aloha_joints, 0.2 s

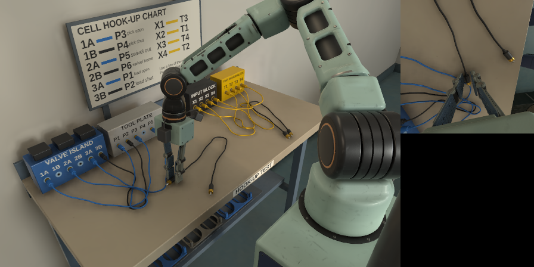R joints 46 62 63 111 -63 53 -50, 480 40 25, -2 12 -99, -99 -15 0, 21. Torso joints 414. Base. Camera -83 446 620, 61 -56 -55, -69 -72 -4
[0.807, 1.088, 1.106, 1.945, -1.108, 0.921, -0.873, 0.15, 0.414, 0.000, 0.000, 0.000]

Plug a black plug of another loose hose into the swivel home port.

[0.807, 1.088, 1.107, 1.945, -1.108, 0.921, -0.873, 0.01, 0.414, 0.000, 0.000, 0.000]
